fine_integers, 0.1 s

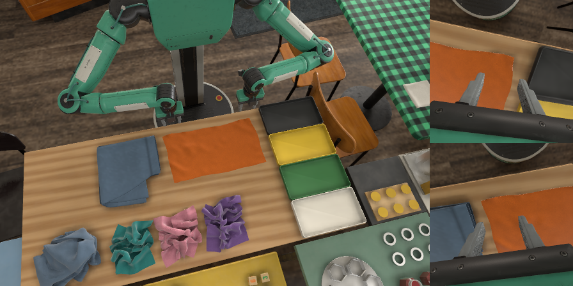R 402 -167 148, 0 -1 -100, 0 100 -1, 56. L 403 181 147, 0 0 -100, -1 100 0, 56. Base. Camera 1034 -170 1293, -39 13 -91, 25 97 3
40245,-16737,14822,33,31398,-82,5595,40300,18143,14672,-96,31415,38,5590,0,0,0

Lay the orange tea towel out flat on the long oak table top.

40370,-16733,12253,33,31399,-78,5595,40358,18158,12081,-96,31415,39,5590,6,5,-1
